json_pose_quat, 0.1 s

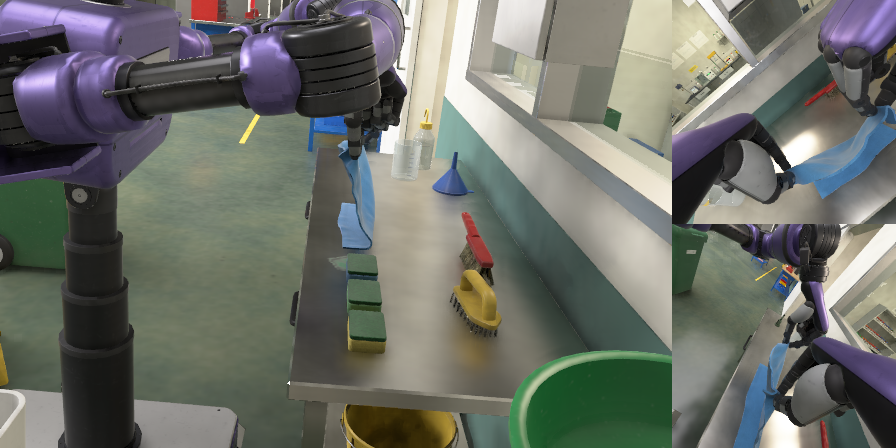R 598 132 1086, 1 5 -100, 23 97 5, 0, tips 28 74 215, 28 100 219, 12 79 109, -18 75 98, -39 73 89. L 621 374 1065, -8 0 -100, -99 9 8, 0, tips 28 -72 215, 29 -99 217, 12 -79 110, -18 -75 98, -39 -73 89. Camera 522 -1350 1462, 3 93 -36, 100 0 9
{"right": {"position": [0.598, 0.132, 1.086], "rotation": [0.004, 0.115, 0.993, 0.024], "gripper": 0.000, "thumb": [0.028, 0.074, 0.215], "index": [0.028, 0.100, 0.219], "middle": [0.012, 0.079, 0.109], "ring": [-0.018, 0.075, 0.098], "little": [-0.039, 0.073, 0.089]}, "left": {"position": [0.621, 0.374, 1.065], "rotation": [0.031, 0.675, -0.737, -0.028], "gripper": 0.000, "thumb": [0.028, -0.072, 0.215], "index": [0.029, -0.099, 0.217], "middle": [0.012, -0.079, 0.110], "ring": [-0.018, -0.075, 0.098], "little": [-0.039, -0.073, 0.089]}}

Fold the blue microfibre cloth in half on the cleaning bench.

{"right": {"position": [0.572, 0.130, 1.131], "rotation": [0.003, 0.121, 0.993, 0.016], "thumb": [0.028, 0.088, 0.210], "index": [0.032, 0.080, 0.211], "middle": [0.011, 0.079, 0.110], "little": [-0.038, 0.073, 0.089]}, "left": {"position": [0.587, 0.373, 1.106], "rotation": [0.058, 0.674, -0.734, -0.064], "thumb": [0.029, -0.085, 0.210], "index": [0.031, -0.082, 0.212], "ring": [-0.018, -0.076, 0.097], "little": [-0.038, -0.073, 0.089]}}
